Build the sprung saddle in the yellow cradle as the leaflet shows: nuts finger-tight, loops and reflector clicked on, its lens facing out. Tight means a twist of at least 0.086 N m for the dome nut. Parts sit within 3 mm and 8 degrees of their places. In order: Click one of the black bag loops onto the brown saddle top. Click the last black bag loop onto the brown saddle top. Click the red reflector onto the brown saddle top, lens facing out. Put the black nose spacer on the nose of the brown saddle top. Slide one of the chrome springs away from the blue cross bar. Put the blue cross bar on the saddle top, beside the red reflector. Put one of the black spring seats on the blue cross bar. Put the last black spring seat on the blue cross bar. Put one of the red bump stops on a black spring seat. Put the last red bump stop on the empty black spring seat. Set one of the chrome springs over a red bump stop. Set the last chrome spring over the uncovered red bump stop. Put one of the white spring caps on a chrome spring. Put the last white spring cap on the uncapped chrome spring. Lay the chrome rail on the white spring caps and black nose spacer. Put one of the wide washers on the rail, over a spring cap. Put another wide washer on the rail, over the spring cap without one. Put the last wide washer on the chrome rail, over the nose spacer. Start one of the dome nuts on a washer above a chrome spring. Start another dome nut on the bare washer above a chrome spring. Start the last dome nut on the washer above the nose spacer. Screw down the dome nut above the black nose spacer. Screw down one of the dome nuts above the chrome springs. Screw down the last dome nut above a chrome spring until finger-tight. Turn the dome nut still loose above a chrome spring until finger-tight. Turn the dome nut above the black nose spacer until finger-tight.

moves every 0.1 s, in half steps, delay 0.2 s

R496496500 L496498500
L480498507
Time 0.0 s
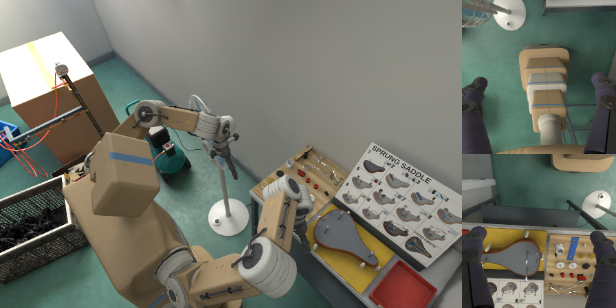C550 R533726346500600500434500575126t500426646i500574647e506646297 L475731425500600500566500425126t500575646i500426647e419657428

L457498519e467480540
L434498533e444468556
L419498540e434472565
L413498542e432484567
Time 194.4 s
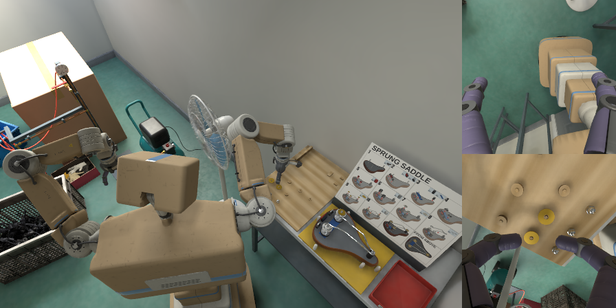C550 R539780443500600500467500406038t500472630i500527631e497679424 L369736415500600500599500513126t500575646i500426647e328663381

hold
hold
hold
hold
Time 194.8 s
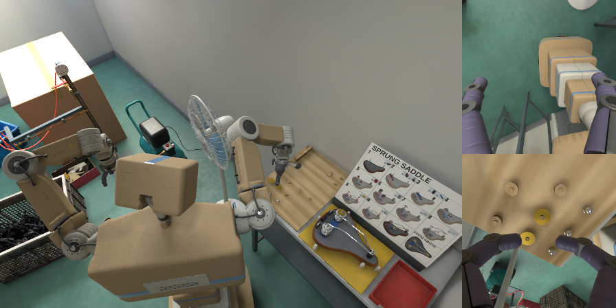C550 R538781442500600500467500406038t500472630i500527631e497680422 L369737414500600499599500513126t500575646i500426647e327663379

hold
hold
hold
hold
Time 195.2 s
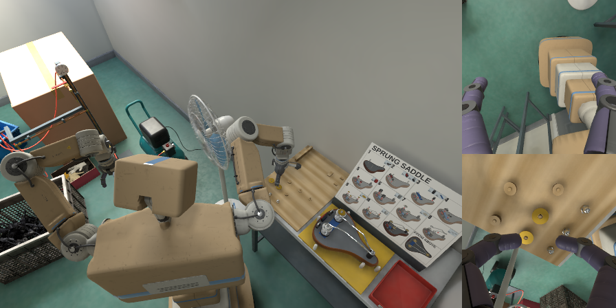C550 R538781441500600500467500406038t500472630i500527631e496680422 L368736413500600500599500513126t500575646i500426647e327663379

R500514496
R500532496
R502548494
R504552494
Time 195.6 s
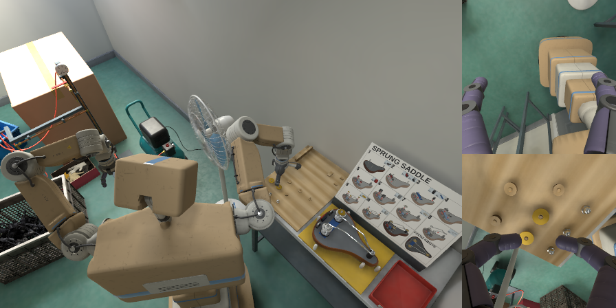C550 R538781441500600500467500406038t500472630i500527631e497680423 L368736413500600500599500513126t500575646i500426647e327663379

R502550494
R502542494
R500532496
R500522498
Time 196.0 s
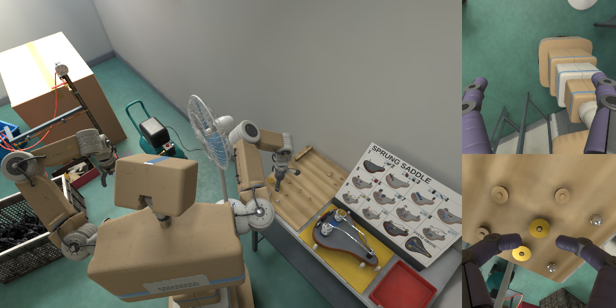C550 R538793440500600500467500406038t500472630i500527631e498689425 L368737413500600500599500513126t500575646i500426647e327663379

R500508498
hold
hold
hold
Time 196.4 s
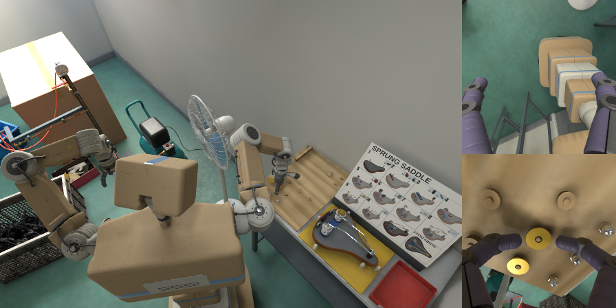C550 R538799440500600500467500406038t500472630i500527631e499693426 L368736413500600500599500513126t500575646i500426647e327663379

R500498498t500508500i500494500
hold
Ri500494499
Ri500494499
Ri500494500
